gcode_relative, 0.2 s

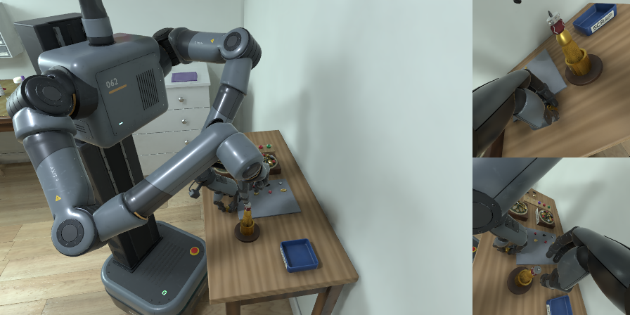R 499 -23 931, 0 0 -100, -6 100 0, 33, tips 17 22 124, 26 72 125, 6 72 125, -13 41 67. L 400 25 776, 0 0 -100, -78 -62 0, 4, tips 16 -35 123, 24 -55 124, 6 -56 124, -14 -43 56. Base. Camera 709 -512 1441, -37 72 -59, 89 45 0

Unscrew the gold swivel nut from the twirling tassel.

T2 G91 G1 X0.0 Y0.0 Z0.0 A0.0 B0.0 C0.0 S3.0
T2 M100 (thumb) -1.4 12.5 3.5
T2 M100 (index) 0.5 -5.7 1.9
T2 M100 (middle) 0.0 -7.5 3.5
